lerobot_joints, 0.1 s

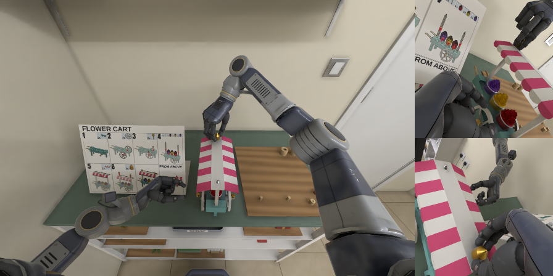R joints 8 93 -64 40 110 -111 -87, 530 -35 253, 0 0 -100, -64 77 0, 18, tips 15 30 124, 24 63 125, 6 63 125, -10 40 66, -21 39 59. L joints 107 55 -122 122 114 -27 8, 363 90 149, -2 -97 -26, -100 2 0, 14, tips 15 -26 124, 15 -68 126, 7 -44 74, -10 -40 66, -22 -40 59. Torso joints 537. Base. Head 0 41. Camera 117 1 606, 75 0 -66, 0 -100 0
{"right_j1.pos": 7.9, "right_j2.pos": 92.6, "right_j3.pos": -64.3, "right_j4.pos": 39.9, "right_j5.pos": 110.5, "right_j6.pos": -110.6, "right_j7.pos": -86.9, "right_grip.pos": 19, "right_thumb_x.pos": 14.9, "right_thumb_y.pos": 29.7, "right_thumb_z.pos": 124.5, "right_index_x.pos": 23.7, "right_index_y.pos": 63.1, "right_index_z.pos": 125.4, "right_middle_x.pos": 5.8, "right_middle_y.pos": 63.2, "right_middle_z.pos": 125.3, "right_ring_x.pos": -9.9, "right_ring_y.pos": 40.5, "right_ring_z.pos": 66.1, "right_little_x.pos": -21.5, "right_little_y.pos": 39.4, "right_little_z.pos": 59.3, "left_j1.pos": 106.5, "left_j2.pos": 54.8, "left_j3.pos": -122.0, "left_j4.pos": 122.4, "left_j5.pos": 113.5, "left_j6.pos": -26.7, "left_j7.pos": 7.8, "left_grip.pos": 15, "left_thumb_x.pos": 15.3, "left_thumb_y.pos": -26.4, "left_thumb_z.pos": 124.2, "left_index_x.pos": 15.5, "left_index_y.pos": -67.8, "left_index_z.pos": 125.7, "left_middle_x.pos": 6.5, "left_middle_y.pos": -43.6, "left_middle_z.pos": 73.9, "left_ring_x.pos": -9.8, "left_ring_y.pos": -40.0, "left_ring_z.pos": 65.8, "left_little_x.pos": -21.7, "left_little_y.pos": -39.6, "left_little_z.pos": 59.3, "t1.pos": 536.7, "forward.pos": 0.0, "left.pos": 0.0, "turn_left.pos": 0.0, "pan.pos": 0.0, "tilt.pos": 41.3}

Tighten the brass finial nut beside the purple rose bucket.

{"right_j1.pos": 7.9, "right_j2.pos": 92.6, "right_j3.pos": -64.3, "right_j4.pos": 39.9, "right_j5.pos": 110.5, "right_j6.pos": -110.6, "right_j7.pos": -86.9, "right_grip.pos": 11, "right_thumb_x.pos": 14.9, "right_thumb_y.pos": 34.2, "right_thumb_z.pos": 124.5, "right_index_x.pos": 23.7, "right_index_y.pos": 58.1, "right_index_z.pos": 125.4, "right_middle_x.pos": 6.3, "right_middle_y.pos": 58.2, "right_middle_z.pos": 125.3, "right_ring_x.pos": -9.9, "right_ring_y.pos": 40.5, "right_ring_z.pos": 66.2, "right_little_x.pos": -21.2, "right_little_y.pos": 39.3, "right_little_z.pos": 58.7, "left_j1.pos": 106.5, "left_j2.pos": 54.8, "left_j3.pos": -122.0, "left_j4.pos": 122.4, "left_j5.pos": 113.5, "left_j6.pos": -26.7, "left_j7.pos": 7.8, "left_grip.pos": 15, "left_thumb_x.pos": 15.4, "left_thumb_y.pos": -26.3, "left_thumb_z.pos": 124.3, "left_index_x.pos": 15.3, "left_index_y.pos": -67.6, "left_index_z.pos": 125.6, "left_middle_x.pos": 5.7, "left_middle_y.pos": -43.7, "left_middle_z.pos": 74.1, "left_ring_x.pos": -9.9, "left_ring_y.pos": -40.0, "left_ring_z.pos": 65.8, "left_little_x.pos": -21.7, "left_little_y.pos": -39.6, "left_little_z.pos": 59.4, "t1.pos": 536.7, "forward.pos": 0.0, "left.pos": 0.1, "turn_left.pos": 0.0, "pan.pos": 0.0, "tilt.pos": 41.3}
